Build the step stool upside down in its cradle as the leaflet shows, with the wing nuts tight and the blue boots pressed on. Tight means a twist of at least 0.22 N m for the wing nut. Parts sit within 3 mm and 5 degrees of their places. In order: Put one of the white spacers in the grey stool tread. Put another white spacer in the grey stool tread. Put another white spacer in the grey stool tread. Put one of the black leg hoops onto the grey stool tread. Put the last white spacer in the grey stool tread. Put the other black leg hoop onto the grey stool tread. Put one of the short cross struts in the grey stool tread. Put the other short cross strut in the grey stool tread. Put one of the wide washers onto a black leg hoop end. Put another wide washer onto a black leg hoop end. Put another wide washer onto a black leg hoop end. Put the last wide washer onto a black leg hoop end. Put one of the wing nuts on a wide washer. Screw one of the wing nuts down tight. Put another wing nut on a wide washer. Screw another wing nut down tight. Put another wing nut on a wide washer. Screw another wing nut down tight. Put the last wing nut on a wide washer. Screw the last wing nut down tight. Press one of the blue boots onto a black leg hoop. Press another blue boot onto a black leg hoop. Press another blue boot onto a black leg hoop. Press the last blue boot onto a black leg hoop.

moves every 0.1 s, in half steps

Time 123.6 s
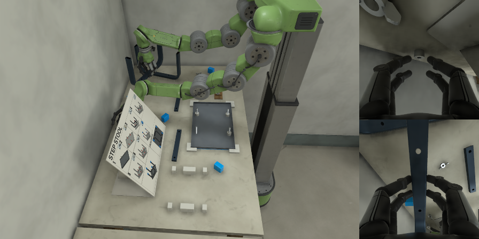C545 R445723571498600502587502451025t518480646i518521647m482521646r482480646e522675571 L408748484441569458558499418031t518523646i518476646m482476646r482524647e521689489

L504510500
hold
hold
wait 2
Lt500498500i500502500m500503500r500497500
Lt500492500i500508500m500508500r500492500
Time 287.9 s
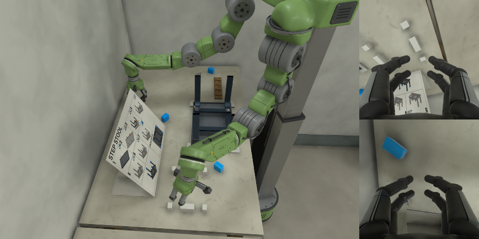C545 R430740522497600501599502516022t518481646i518519646m482519647r482481646e511670530 L496719364485599507450499414037t518526646i518473646m482474646r482527646e559673413

B525531537
B518522526
B509512513
hold
hold
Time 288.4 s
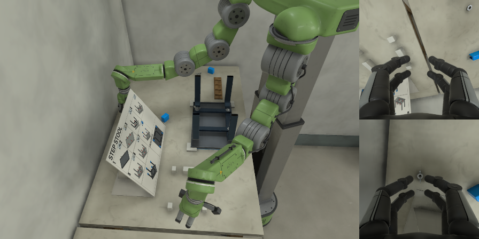C545 R423740503497600500597502522022t518481646i518519646m482519647r482481646e502670512 L500718349485599506455499411037t518526646i518473646m482474646r482527646e560673399

hold
hold
hold
hold
hold
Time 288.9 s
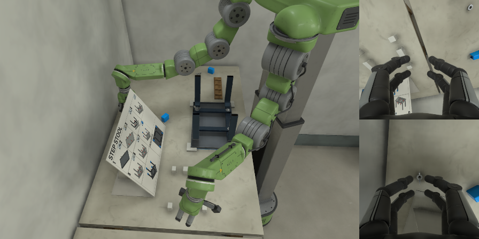C545 R423740503497600500598503522022t518481646i518519646m482519647r482481646e501670512 L500718350485599506455499411037t518526646i518473646m482474646r482527646e559673399

hold
hold
hold
R504520506
R504542506500498500500
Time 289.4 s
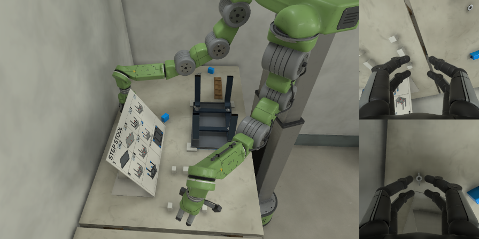C545 R424741504497600500598503522022t518481646i518519646m482519647r482481646e501670512 L500718350485599506455498411037t518526646i518473646m482474646r482527646e560673399

R504548504
R502540502
R504528502
R502512502500500502500
hold
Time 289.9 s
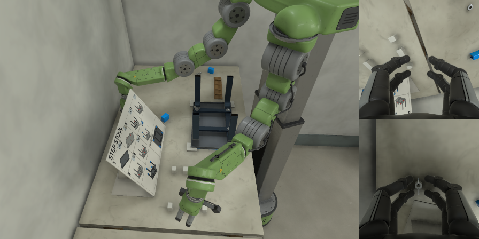C545 R424751504497600500597503523022t518481646i518519646m482519647r482481646e501672512 L500718350485599506455498411037t518526646i518473646m482474646r482527646e560673399

hold
hold
hold
R500500498
R500500498
R500500498
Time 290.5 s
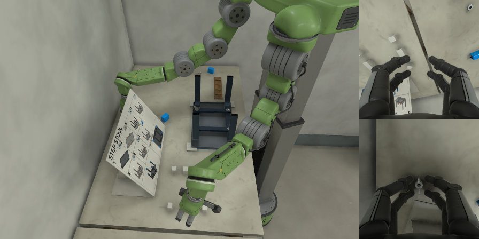C545 R424751504497600500597503523022t518481646i518519646m482519647r482481646e500671512 L500718350485599506455498411037t518526646i518473646m482474646r482527646e559673399

hold
hold
hold
Rt500505500i500496500m500494499r500505500
R502500502
Rt500505500m500495500r500505500
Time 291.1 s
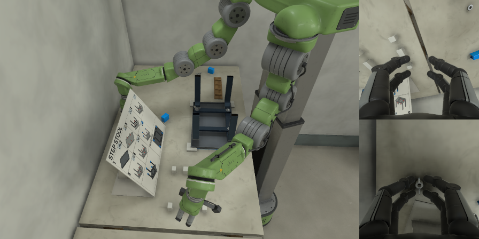C545 R424751504497600500597503523015t518485646i518516646m482514646r482485647e500671512 L500718350485599506455498411037t518526646i518473646m482474646r482527646e559673399

R502498502t500505500i500496500m500496500r500505500
Rt500505500i500496500m500496500r500505500
R502496502t500505500i500496500m500495500r500505500
Rt500505500i500496500m500495500r500505500
Rt500505500i500496500m500495500r500505500
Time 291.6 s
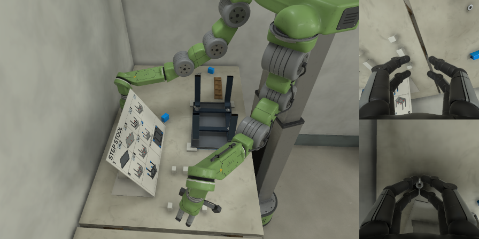C545 R423751504497600500597503523002t518493647i518511646m482509647r482492647e500671512 L500718350485599506455498411037t518526646i518473646m482474646r482527646e559673399

Ri500496500m500495500r500505500
Rt500501500i500499500m500498499r500503499
Rt500505497i500492496m500491495r500509495
Rt500510495i500486493m500484492r500516492
Rt500512493i500483491m500481490r500519490
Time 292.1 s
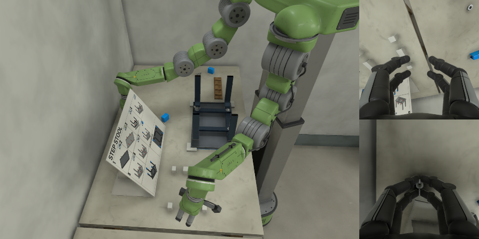C545 R424751504497600500597503523000t518495646i518509646m482507646r482493647e500671512 L500718350485599506455498411037t518526646i518473646m482474646r482527646e559673399

Ri500484492r500518491
R502494500
R500480502t500511495
R500464502
R498448504
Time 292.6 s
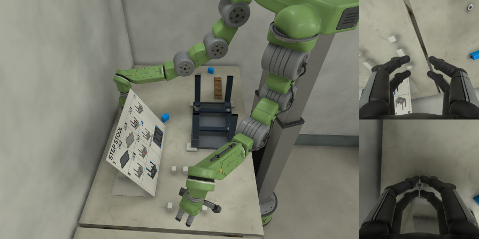C545 R423746504497600500597503523000t518495646i518509646m482507646r482494646e501671512 L500718350485599506455498411037t518526646i518473646m482474646r482527646e559673399

R500438504498500498500
R502442500
R504456496502500500500
R504474496
R502486498
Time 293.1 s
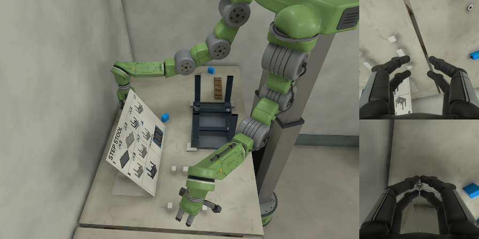C545 R423735503497600501597503523000t518495646i518509646m482507646r482494646e502669512 L500718350485599506455498411037t518526646i518473646m482474646r482527646e559673399

hold
R502498500
hold
hold
B499501499
B493504491
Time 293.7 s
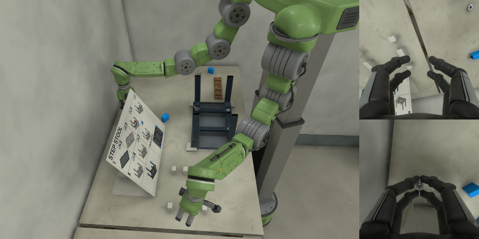C545 R423735503497600501597503523000t518495646i518509646m482507646r482494646e502669512 L500718350485599506455498411037t518526646i518473646m482474646r482527646e560673399

B482510476
B469518458
B459524445
B452528436
B450530432
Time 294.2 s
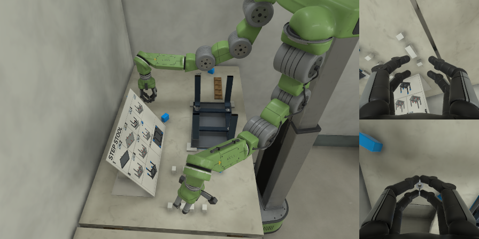C545 R453734526497600501600503505000t518495646i518509646m482507646r482494646e528669519 L500717361486599508440498420037t518526646i518473646m482474646r482527646e567673399

B452530434
B458526441
B466520453
B478513469
B491505487
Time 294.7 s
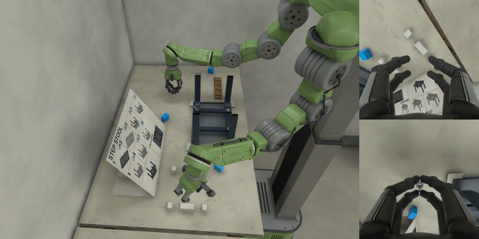C545 R484734540497600502599503487000t518495646i518509646m482507646r482494646e559669522 L502718370488599511427498432037t518526646i518473646m482474646r482527646e574673396

hold
hold
hold
hold
hold
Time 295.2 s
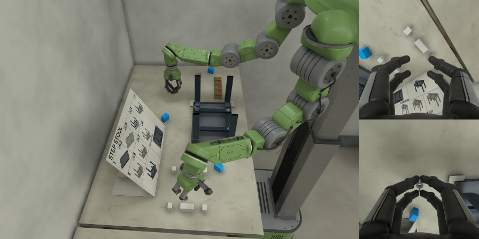C545 R483735542498600502599502488000t518495646i518509646m482507646r482494646e559669523 L501718371488599511427498432037t518526646i518473646m482474646r482527646e574673396

hold
hold
hold
hold
hold
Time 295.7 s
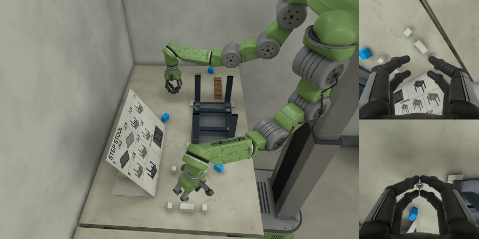C545 R483735541498600502599503488000t518495646i518509646m482507646r482494646e559669522 L501718371488599511427498432037t518526646i518473646m482474646r482527646e574673396

R510496471500502500500
R519492436500506500500
R521490408502508500500
R520490394502510500500
R523494392500510500500
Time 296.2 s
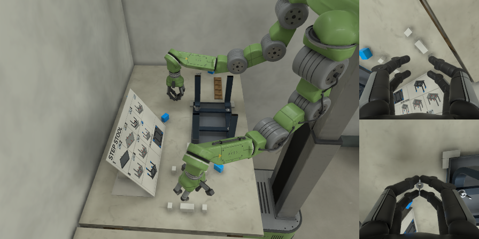C545 R486733524497600503598503482000t518495646i518509646m482507646r482494646e565672515 L501718371488599511427498432037t518526646i518473646m482474646r482527646e575673396

R528496397498510500500
R534498399498510498500
R540498399498510498500
R540496399498508500500
R540492399498508500500
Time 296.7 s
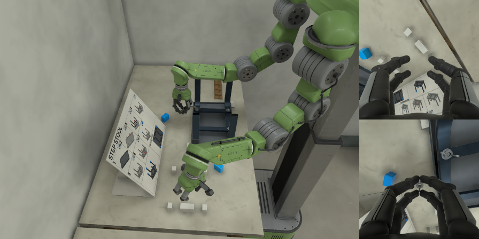C545 R496732494497600503596503473000t518495646i518509646m482507646r482494646e573677505 L501718371488599511427498432037t518526646i518473646m482474646r482527646e574673396

R540490400498510500500
R537490407498508500500
R532494423498506498500
R524496444498506498500
R516498469
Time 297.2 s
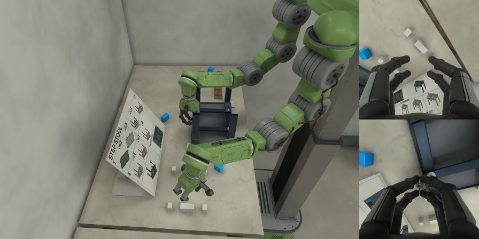C545 R504731473498600503594503466000t518495646i518509646m482507646r482494646e578678498 L501718371488599511427498432037t518526646i518473646m482474646r482527646e574673396

R507500487
hold
hold
R502498502
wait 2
R506500502
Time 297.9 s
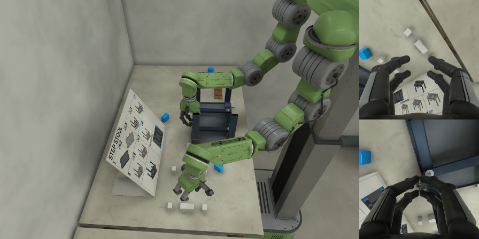C545 R504731472498600502594503466000t518495646i518509646m482507646r482494646e578678497 L501718371488599511427498432037t518526646i518473646m482474646r482527646e574673396

R510502503
R510504503
R510504501
R512504501
R512504503
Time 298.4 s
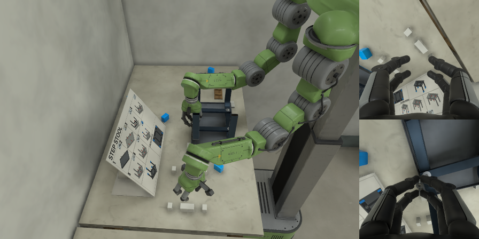C545 R507732472498600502594503466000t518495646i518509646m482507646r482494646e580679498 L501718371488599511427498432037t518526646i518473646m482474646r482527646e574673396

R512504503
R512502503
R512502503
R512502503
R512504503
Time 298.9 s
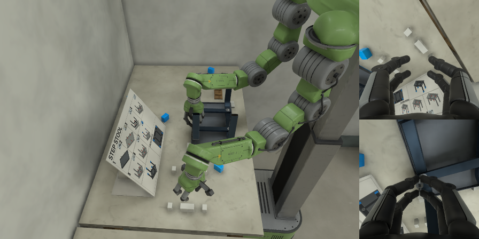C545 R509733472498600502594503466000t518495646i518509646m482507646r482494646e582680498 L501718371488599511427498432037t518526646i518473646m482474646r482527646e574673396

R512506503
R512506503
R512506503
R508506503
R506508504
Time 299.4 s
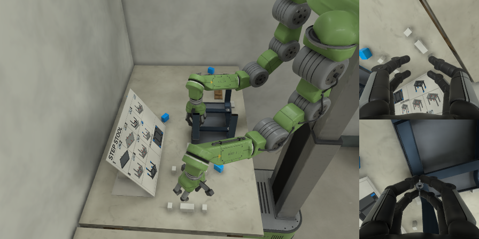C545 R511735473498600502594503466000t518495646i518509646m482507646r482494646e585681499 L501718371488599511427498432037t518526646i518473646m482474646r482527646e574673396

R504508502
R504508502
R502508502
R502506500
hold
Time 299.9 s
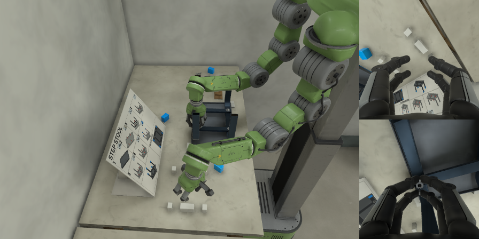C545 R512737473498600502594503466000t518495646i518509646m482507646r482494646e585682499 L501718371488599511427498432037t518526646i518473646m482474646r482527646e574673396

hold
hold
R500502502
R500504502500506500500
R500504502500526500500
R500504504500548500500
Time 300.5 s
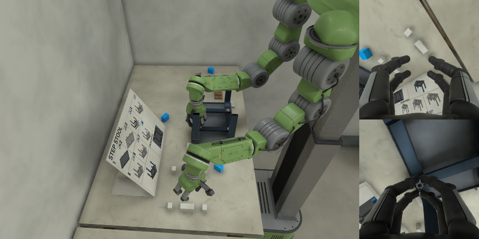C545 R512737473498600502589503455000t518495646i518509645m482507646r482494646e585682499 L501718371488599511427498432037t518526646i518473646m482474646r482527646e574673396

R502504504500562500500t500511494i500485493m500482491r500518490
R502504504500570500500
R502504502500572500500
R502506502500568500500
R502504502500542500500
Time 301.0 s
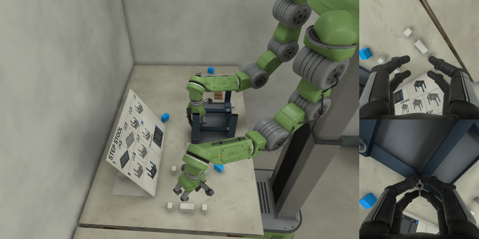C545 R512737474499600503549503413000t518495646i518509645m482508646r482494646e585684499 L501718371488599511427498432037t518526646i518473646m482474646r482527646e574673396

R502504502500516500500
R502504502500504500500
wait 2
Rt500508496i500489495m500486494r500513494
R500502502t500503499i500496499m500495498r500505498
Rt500499500i500501500m500501500r500499500
Rt500499500i500501500m500501500r500499500
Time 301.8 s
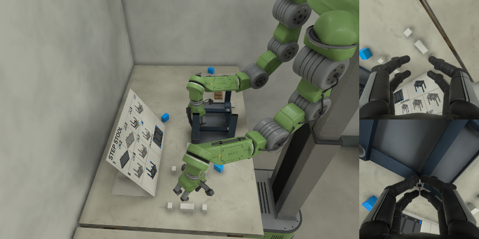C545 R512737474499600503546503411000t518494646i518510646m482509646r482493646e585684499 L501718371488599511427498432037t518526646i518473646m482474646r482527646e574673396

R499496508t500498500i500502500m500501500r500498500
R497488514t500498500i500502500m500502500r500498500
R495480516t500493500i500505500m500505500r500494500
R493478517t500488500i500510499m500509498r500488500
R487480513t500484500i500516498m500514497r500484500
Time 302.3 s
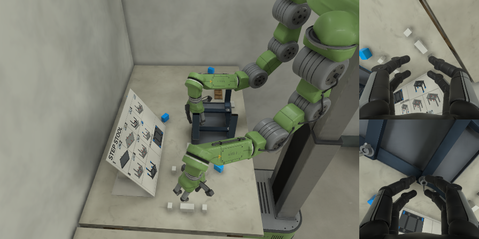C545 R511734476499600503546503411022t518484646i518521646m482520647r482484646e584683500 L501718371488599511427499432037t518526646i518473646m482474646r482527646e574673396

R483486507t500482500i500521498m500519497r500482500
R478494504t500482501i500520500m500519500r500481501
R476500504t500482500i500516501m500516501r500481500
R475500508t500482500i500514501m500515501r500481500
R477498512500500500500t500483500i500515501m500515501r500481500
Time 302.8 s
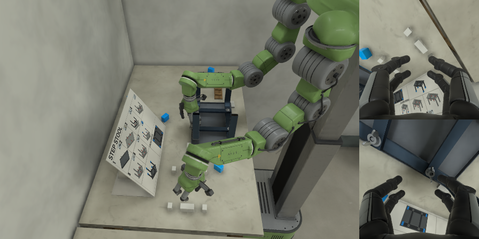C545 R504733478500600503546503411078t518454647i518548647m482546647r482456647e579681499 L501718371488599511427498432037t518526646i518473646m482474646r482527646e574673396

R483498517t500483500i500517500m500517500r500481500
R488498521t500481500i500518500m500517500r500482500
R495498514t500487500i500511500m500512500
R498498506i500504499r500493499
hold
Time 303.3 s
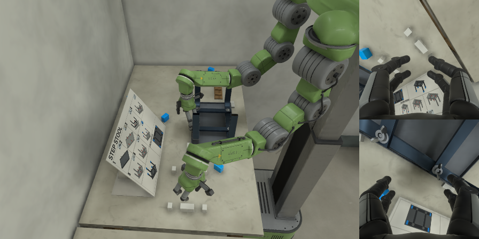C545 R501733481500600503546503411117t518433647i518567647m482565647r482435647e576680500 L501718371488599511427498432037t518526646i518473646m482474646r482527646e574673396

Rt500501500
Rt500504500m500497500r500504500
Rt500512503m500492502r500508502
Rt500512503m500492502r500508502
Rt500512502m500492501r500508501
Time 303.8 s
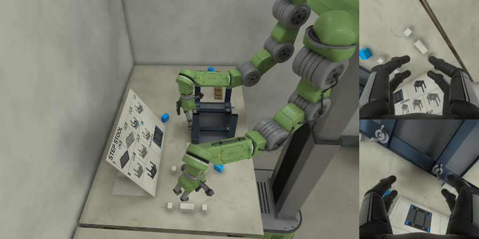C545 R501733481500600503546503411105t518445650i518566646m482559649r482442648e576680500 L501718371488599511427498432037t518526646i518473646m482474646r482527646e574673396

Rt500512501m500492501r500508501
Rt500510501m500492501r500508501
Rt500508500m500492501r500508501
Rt500505500m500492501r500508501
Rt500504499m500492500r500508500
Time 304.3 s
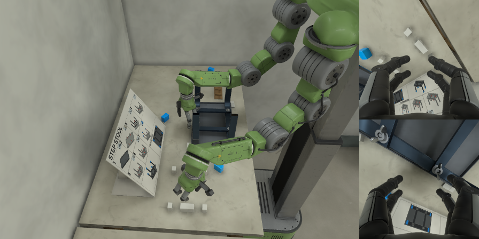C545 R501733481500600503546503411092t518459650i518566646m482547650r482453649e576680500 L501718371488599511427498432037t518526646i518473646m482474646r482527646e574673396

Rt500504499m500492500r500508500
Rm500493500r500508500
Rt500504499m500494500r500507500
Rt500504498r500505499
R502500502t500504498m500497499r500504499
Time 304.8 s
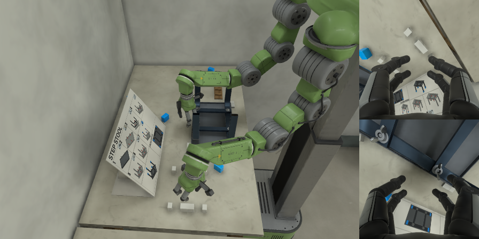C545 R501733481500600503546503411085t518465648i518566646m482538650r482464649e576680500 L501718371488599511427498432037t518526646i518473646m482474646r482527646e574673396

R502508502t500505498m500498499r500503499
R504516502t500503499m500498499r500503499
R504518502m500498499
R500518504m500497499r500503499
R487510509
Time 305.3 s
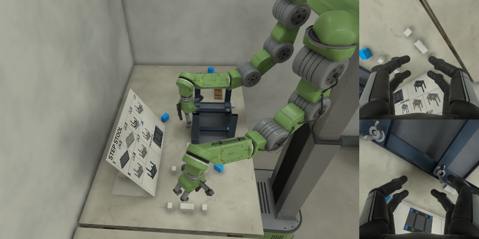C545 R501737481500600503546503411082t518469647i518566646m482534648r482468647e576681500 L501718371488599511427498432037t518526646i518473646m482474646r482527646e574673396

R473504518m500498499
R472498528m500498499
R483498537m500498499
R499498542
R515498541
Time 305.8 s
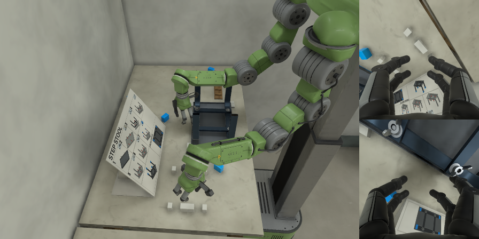C545 R496737489500600503545503411086t518469647i518571645m482531647r482469647e573680502 L501718371488599511427499432037t518526646i518473646m482474646r482527646e574673396

R530500530i500495502
R541500515
R544500497
R538500479
R525500464
